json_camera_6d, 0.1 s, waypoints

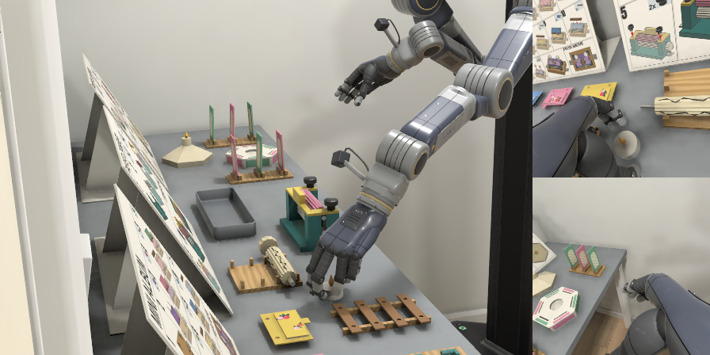R 203 -196 2176, -61 79 2, -29 -25 92, 96, tips 15 -12 123, 21 106 124, 4 106 125, -13 107 122, -28 104 102. L 109 172 1449, -10 90 42, 69 -24 68, 56, tips 15 -11 124, 24 -82 125, 6 -82 125, -10 -40 66, -22 -39 60. Base. Camera 630, -4 -95 -30
{"right": {"position": [0.203, -0.196, 2.176], "rotation": [-0.735, -0.561, -0.381, -0.291, -0.246, 0.925], "gripper": 0.096, "thumb": [0.015, -0.012, 0.123], "index": [0.021, 0.106, 0.124], "middle": [0.004, 0.106, 0.125], "ring": [-0.013, 0.107, 0.122], "little": [-0.028, 0.104, 0.102]}, "left": {"position": [0.109, 0.172, 1.449], "rotation": [-0.715, -0.360, 0.599, 0.691, -0.237, 0.683], "gripper": 0.056, "thumb": [0.015, -0.011, 0.124], "index": [0.024, -0.082, 0.125], "middle": [0.006, -0.082, 0.125], "ring": [-0.010, -0.040, 0.066], "little": [-0.022, -0.039, 0.060]}, "base": [0.000, 0.000, 0.000]}

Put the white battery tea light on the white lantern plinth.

{"right": {"position": [0.203, -0.196, 2.175], "rotation": [-0.735, -0.562, -0.380, -0.291, -0.245, 0.925], "gripper": 0.096, "thumb": [0.015, -0.012, 0.123], "index": [0.021, 0.106, 0.124], "middle": [0.004, 0.106, 0.125], "ring": [-0.013, 0.107, 0.122], "little": [-0.028, 0.104, 0.102]}, "left": {"position": [0.109, 0.172, 1.450], "rotation": [-0.715, -0.360, 0.599, 0.691, -0.237, 0.683], "gripper": 0.055, "thumb": [0.015, -0.013, 0.124], "index": [0.024, -0.080, 0.125], "middle": [0.006, -0.080, 0.125], "ring": [-0.010, -0.040, 0.067], "little": [-0.021, -0.039, 0.060]}, "base": [0.000, 0.000, 0.000]}
